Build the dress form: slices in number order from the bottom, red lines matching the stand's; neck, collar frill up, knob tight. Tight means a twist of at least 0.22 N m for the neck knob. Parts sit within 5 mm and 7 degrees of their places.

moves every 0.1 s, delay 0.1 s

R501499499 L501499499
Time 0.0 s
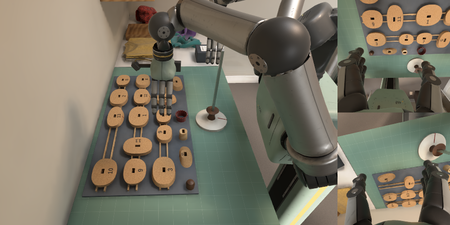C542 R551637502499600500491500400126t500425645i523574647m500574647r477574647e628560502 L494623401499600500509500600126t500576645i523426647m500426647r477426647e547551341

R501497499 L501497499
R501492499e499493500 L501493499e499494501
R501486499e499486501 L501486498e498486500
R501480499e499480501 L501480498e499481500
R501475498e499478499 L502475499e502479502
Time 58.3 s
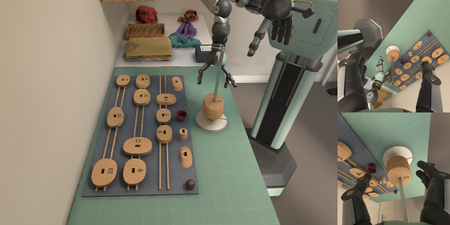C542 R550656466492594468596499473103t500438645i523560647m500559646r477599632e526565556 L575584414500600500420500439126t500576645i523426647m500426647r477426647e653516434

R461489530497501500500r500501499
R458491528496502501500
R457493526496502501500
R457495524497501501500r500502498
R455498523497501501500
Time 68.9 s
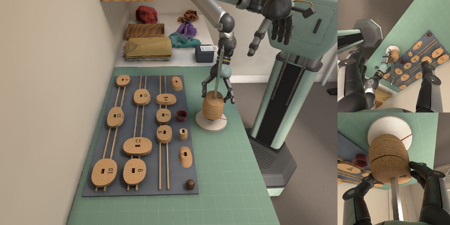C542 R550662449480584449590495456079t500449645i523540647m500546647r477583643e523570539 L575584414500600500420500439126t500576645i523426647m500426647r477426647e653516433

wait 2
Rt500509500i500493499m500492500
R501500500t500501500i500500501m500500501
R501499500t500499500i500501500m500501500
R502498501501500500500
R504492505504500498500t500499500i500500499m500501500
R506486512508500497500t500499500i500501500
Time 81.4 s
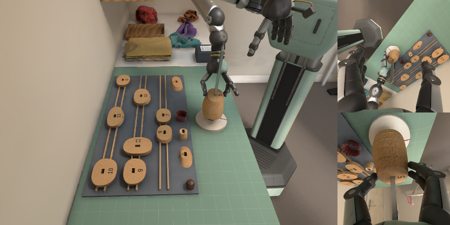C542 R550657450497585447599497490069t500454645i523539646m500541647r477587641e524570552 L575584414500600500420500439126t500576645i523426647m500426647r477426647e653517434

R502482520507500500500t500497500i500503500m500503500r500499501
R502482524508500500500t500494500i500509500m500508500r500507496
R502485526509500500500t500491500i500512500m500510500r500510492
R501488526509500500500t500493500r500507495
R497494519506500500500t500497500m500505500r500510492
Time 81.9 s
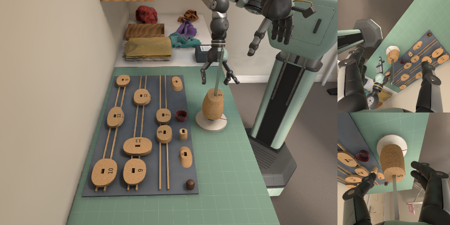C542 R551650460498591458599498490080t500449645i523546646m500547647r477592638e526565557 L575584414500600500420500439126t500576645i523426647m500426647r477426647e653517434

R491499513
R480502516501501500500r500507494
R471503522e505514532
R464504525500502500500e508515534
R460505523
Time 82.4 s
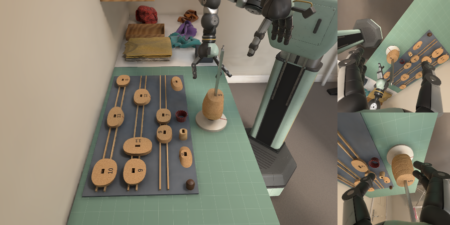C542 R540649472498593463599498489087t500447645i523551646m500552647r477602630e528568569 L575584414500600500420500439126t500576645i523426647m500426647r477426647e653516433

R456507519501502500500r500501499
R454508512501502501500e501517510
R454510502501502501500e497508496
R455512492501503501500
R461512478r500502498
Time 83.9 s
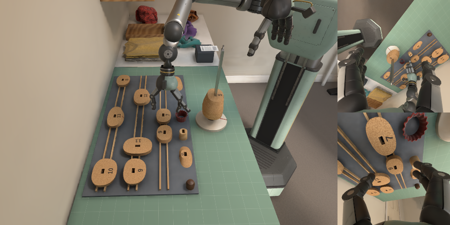C542 R495667434494594467598498478087t500447645i523551646m500552647r477601631e524574528 L575584414500600500420500439126t500576645i523426647m500426647r477426647e653517434

R501502482
R501500492
hold
hold
hold
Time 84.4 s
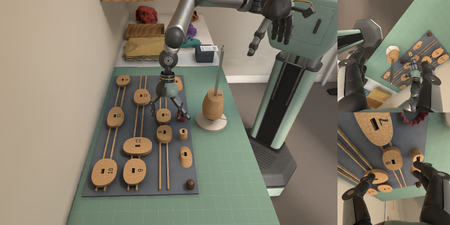C542 R495669427493594467597499477087t500447645i523551646m500552647r477601631e525576518 L575584414500600500420500439126t500576645i523426647m500426647r477426647e653516434

R501504499t500502500i500497500m500499500r500502498
R500510497500501500500t500504500i500496500m500496500
R499521494500502500500t500505500m500497500r500501499
R498529492500502500500t500501500m500499500r500502498
R499530492
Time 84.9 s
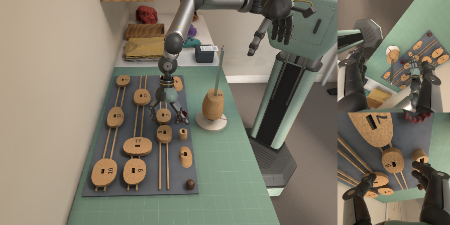C542 R494674425493594467597499476082t500449645i523548646m500549647r477601631e526579515 L575584414500600500420500439126t500576645i523426647m500426647r477426647e653517434

R499526493500501501500t500505500i500494500m500495500r500501499
R500519495t500499500i500499500m500499500r500502498e505512486
R501512497t500501500i500499500m500498500
R501504498i500502500r500504496
hold
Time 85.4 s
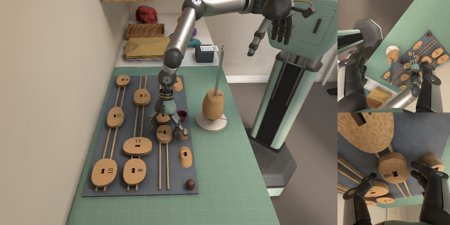C542 R493687422492594467597499474079t500451645i523546646m500547647r477599632e528587509 L575584414500600500420500439126t500576645i523426647m500426647r477426647e653516433

hold
Rr500503498
hold
Rr500503497
Rt500504500i500496500m500497500
R501500500t500507500i500492500m500493500r500501499
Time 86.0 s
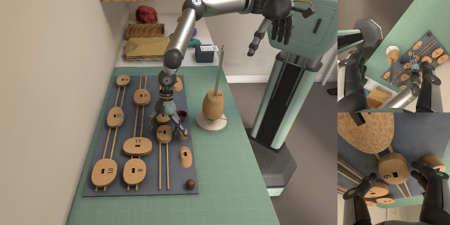C542 R493687422492594467597499474079t500451645i523547646m500547647r477602630e528587508 L575584414500600500420500439126t500576645i523426647m500426647r477426647e653516433

Rt500510500i500489500m500490500
R502500500t500510500i500490500m500489500
Rt500509500i500495500m500501500
Rt500500499i500500501m500499500
Rt500506499i500496500m500494499r500497502
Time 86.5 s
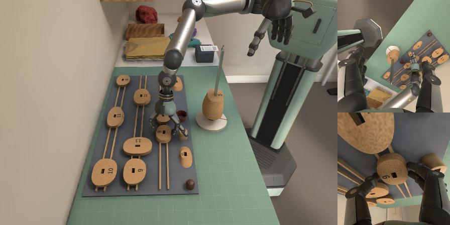C542 R493688421492594467597499474064t500458645i523536646m500540647r477603629e528588508 L575584414500600500420500439126t500576645i523426647m500426647r477426647e653516433

Rt500512498i500490498m500487498r500494505
Rt500517498i500487498m500485498r500494505
R501499501r500494505
Rt500518497i500487498m500485498r500494505
Rr500493505
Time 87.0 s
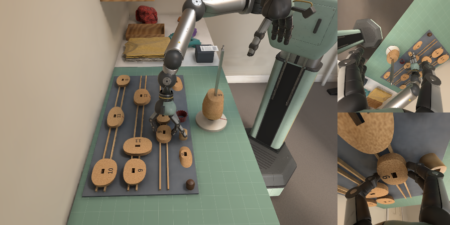C542 R493688421492594467597499474062t500459645i523536646m500539646r477596634e528588508 L575584414500600500420500439126t500576645i523426647m500426647r477426647e653516433

R501495500r500493504
R501489500r500493504
R501478501r500493504
R501466504500498500500r500493504
R498463508500493500500r500493504
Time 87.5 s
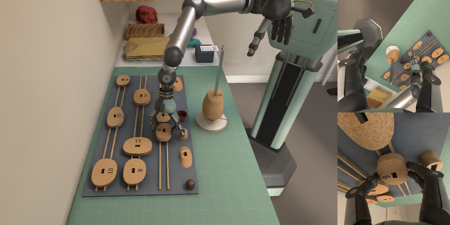C542 R493685421492594467597499475062t500459645i523535646m500539646r477587640e527585509 L575584414500600500420500439126t500576645i523426647m500426647r477426647e653516433

R496468513500487500500r500494503
R493476519500484500500
R491481523500483499500
R490485525500482499500
R490487526500482500500
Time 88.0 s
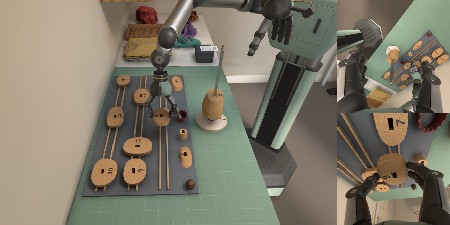C542 R489668430500594466600499498062t500459645i523535646m500539646r477579645e525576518 L575584414500600500420500439126t500576645i523426647m500426647r477426647e653516433

R491488527500483500500
R491489528500483500500e498500509
R492490529500482500500e498503507
R494493529500482500500e498503506
R495493529500482500500e499500504
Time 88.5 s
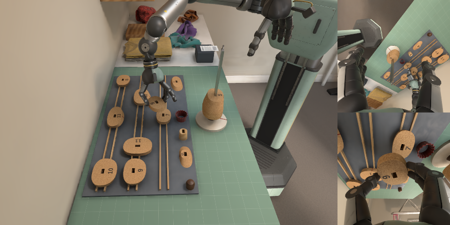C542 R484663445511594468595499531062t500459645i523535646m500539646r477579645e524573525 L575584414500600500420500439126t500576645i523426647m500426647r477426647e653517433

R496496529500483500500e499501503
R498497529500483500500e499503502
R499499530500483500500e499505501
R501501531500482500500
R502503531500482500500
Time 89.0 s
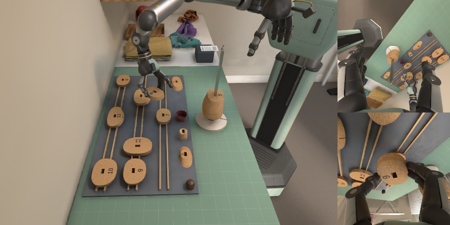C542 R481661461521594473580499560062t500459645i523535646m500539646r477579645e523574530 L575584414500600500420500439126t500576645i523426647m500426647r477426647e653516433

R504505530500482500500e499502502
R506506528500483500500e499504501
R507509528500483500500
R508510527500483500500
R510511526501483500500
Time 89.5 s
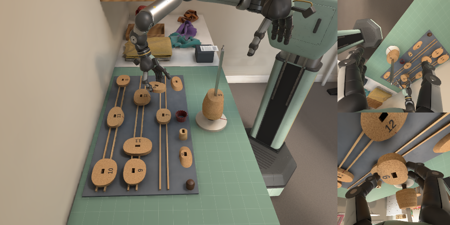C542 R483664476528594481558499582062t500459645i523535646m500539646r477579645e523574534 L575584414500600500420500439126t500576645i523426647m500426647r477426647e653516433

R511513525501482500500
R511514523500483500500e498509505
R512513522500484500500e498509507
R510511518500488500500e499504505
R508508513500492500500
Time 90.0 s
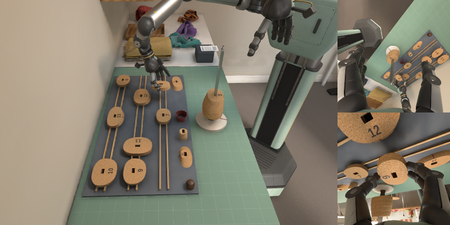C542 R489673491533594492526499597062t500459645i523535646m500539646r477579645e522575539 L575584414500600500420500439126t500576645i523426647m500426647r477426647e653516433

R506507507
R503508503
R502512501e498513497
R502519500e498519494
R501522501500500501500e500516493
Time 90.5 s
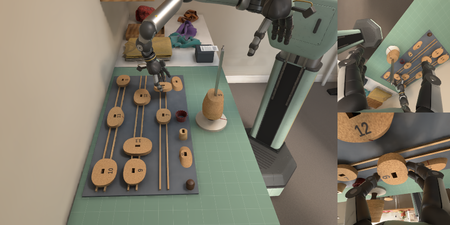C542 R490678495534594495519499598062t500459645i523535646m500539646r477579645e522578541 L575584414500600500420500439126t500576645i523426647m500426647r477426647e653516433

R501518500500499501500e500513492
R502511500e500512494
R502507500e500509495
R502504501e501507496
Re500506497
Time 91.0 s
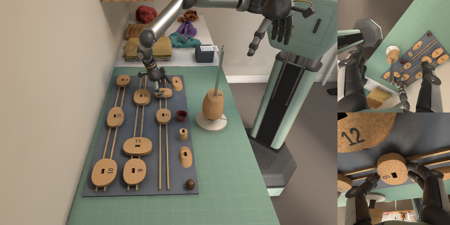C542 R490688495533594495518499598062t500459645i523535646m500539646r477579645e521584539 L575584414500600500420500439126t500576645i523426647m500426647r477426647e654516433

R501500500
hold
hold
Rt500509499i500493499m500492499
R501499500t500499500i500499500m500499500
Ri500501500m500501500
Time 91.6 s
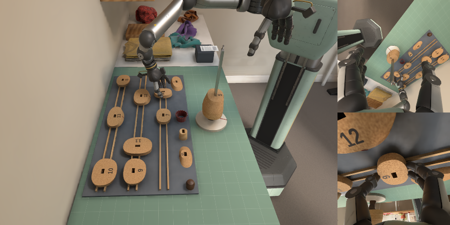C542 R490688495533594495518498598063t500459645i523536646m500540646r477579645e521586539 L575584414500600500420500439126t500576645i523426647m500426647r477426647e653517433

hold
Rt500500499i500501500m500501500
R502498501t500499500i500502500m500501500
R502494501t500496500i500506500m500505500r500502499
R502489500t500492500i500512500m500508500r500512493
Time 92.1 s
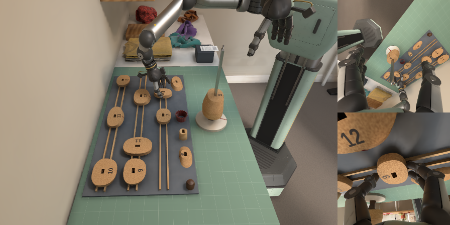C542 R490687495533594495518499598067t500457645i523538646m500541646r477579645e521585539 L575584414500600500420500439126t500576645i523426647m500426647r477426647e653517433

R502480500t500494500i500509500m500506500r500516491
R502472500m500503500r500516490
R502470500t500499500r500513491
R502471500r500509493
R502479500
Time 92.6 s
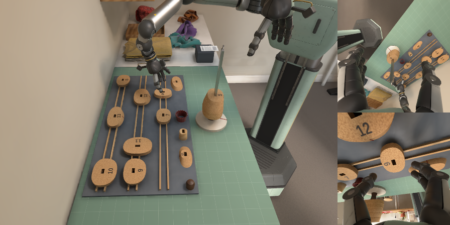C542 R490675495533594495518499598079t500451645i523547646m500548646r477598633e522580542 L575584414500600500420500439126t500576645i523426647m500426647r477426647e653516433

R502486500
R502493500
Rr500501499
hold
hold
R502498500500503500500m500499500
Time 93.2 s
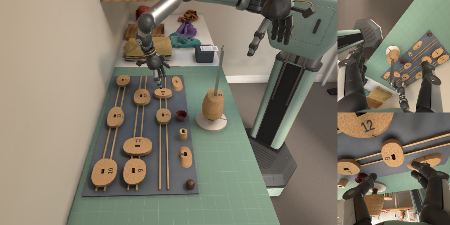C542 R490670495533594495518499598079t500451645i523547646m500548646r477602630e522577543 L575584414500600500420500439126t500576645i523426647m500426647r477426647e653517433

R502497499500507499500
R502496499500510499500
R502495498500513499500
R502494497500516499500
R502494497500518499500
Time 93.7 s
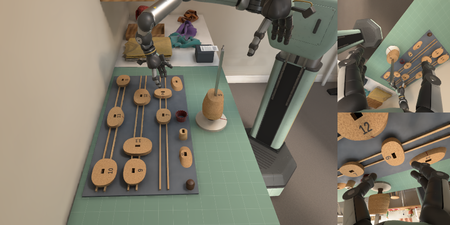C542 R490669494533594490532499595078t500451645i523547646m500547646r477602629e522577546 L575584414500600500420500439126t500576645i523426647m500426647r477426647e653517433

R503494497500518499500
R503494497499518499500
R503494497499518499500
R503493498499518499500
R502494497499518499500
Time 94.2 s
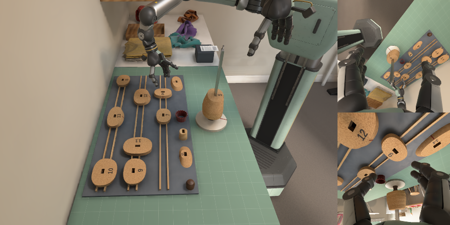C542 R491667492530593478562498578078t500451645i523547646m500547646r477602629e523580557 L575584414500600500420500439126t500576645i523426647m500426647r477426647e653517433

R502494497499518498500
R503494497499518498500e504501514
R503494497499518499500
R504494497499518499500
R504493497499518499500
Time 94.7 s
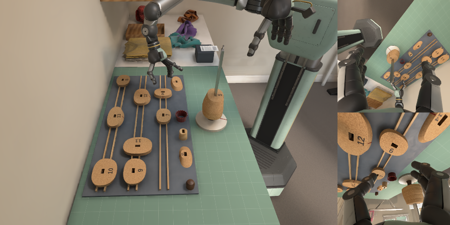C542 R491664490523592467585498552078t500451645i523547646m500547646r477602629e526581567 L575584414500600500420500439126t500576645i523426647m500426647r477426647e653517434

R503494497499518500500
R503494497499518500500
R504494497499518499500
R504494497499518499500
R504495497499517500500
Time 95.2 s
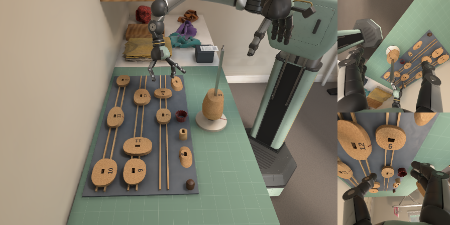C542 R492661488512591460597497523078t500451645i523547646m500547646r477602629e529584577 L575584414500600500420500439126t500576645i523426647m500426647r477426647e653517434

R505495497498518500500
R505494497498518500500
R506495498499518500500
R507497498499518500500
R507499500498518500500
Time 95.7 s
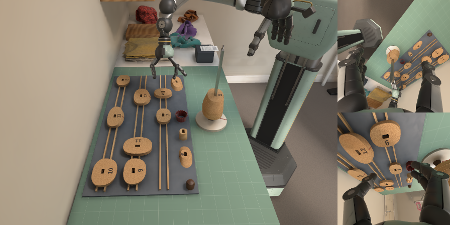C542 R494659486496590456599497485078t500451645i523547646m500547646r477602629e532586583 L575584414500600500420500439126t500576645i523426647m500426647r477426647e653517434

R507501502498518500500
R506502504499518500500
R506503503499518501500
R505503503499518501500
R505504504499518500500
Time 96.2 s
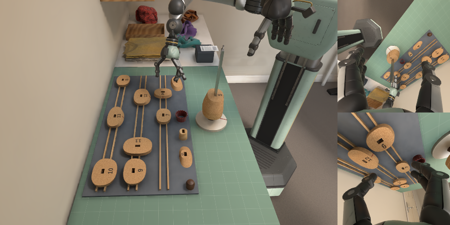C542 R496660487481588457588496453078t500451645i523547646m500547646r477602629e535587588 L575584414500600500420500439126t500576645i523426647m500426647r477426647e653517434

R505504504499518501500
R505504503499518501500
R504503503499518501500e496497493
R504504503499518501500e495496491
R504504503499518501500e494497489
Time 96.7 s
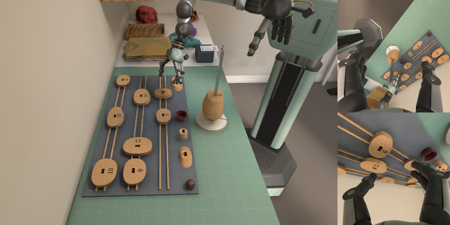C542 R498662489466587464567496425078t500451645i523547646m500547646r477602629e534587587 L575584414500600500420500439126t500576645i523426647m500426647r477426647e653517433

R504504503499518501500
R504503504499519502500
R504504504500519502500
R503504503500518501500
R504504503500518501500
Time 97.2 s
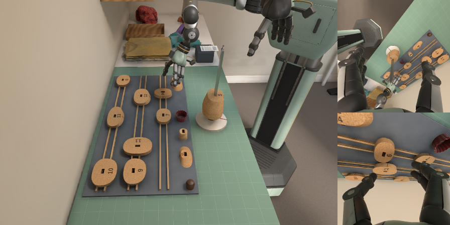C542 R499665491453585476537495407078t500451645i523547646m500547646r477602629e530586580 L575584414500600500420500439126t500576645i523426647m500426647r477426647e653516433

R503503503500519502500
R503503503500517502500e490491470
R503503503500514501500
R503504505500510501500e496493484
R504507507500506500500e498494491
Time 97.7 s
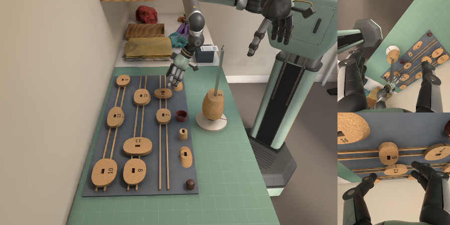C542 R499667493446584491507494400078t500451645i523547646m500547646r477602629e525583566 L575584414500600500420500439126t500576645i523426647m500426647r477426647e653516433

R503504504e499498496
hold
hold
hold
hold
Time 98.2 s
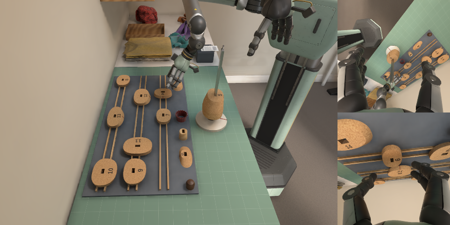C542 R500669495446584494502494400078t500451645i523547646m500547646r477602629e525582564 L575584414500600500420500439126t500576645i523426647m500426647r477426647e653517433

R500504501
R498511501501498501500
R495521501501496501500
R492529500501495500500
R491529500501496500500
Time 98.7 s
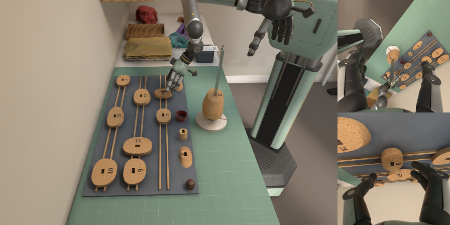C542 R498677495446584494505496400078t500451645i523547646m500547646r477602629e525584565 L575584414500600500420500439126t500576645i523426647m500426647r477426647e653517433

R493526500501497500500
R495519500
R497511500
R500505500
hold
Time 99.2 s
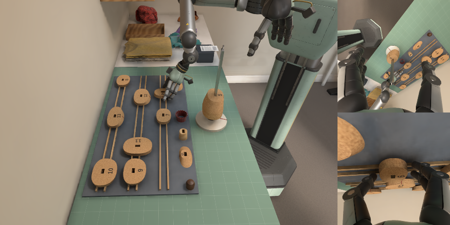C542 R494688495446584493509497400078t500451645i523547646m500547646r477602629e524589564 L575584414500600500420500439126t500576645i523426647m500426647r477426647e653517433

hold
R502500500t500502500i500498500m500498500
Rt500505500i500494500m500495500
R501500500t500508500i500491500m500491500
Rt500511500i500489500m500489500
Rt500509500i500495500m500495500
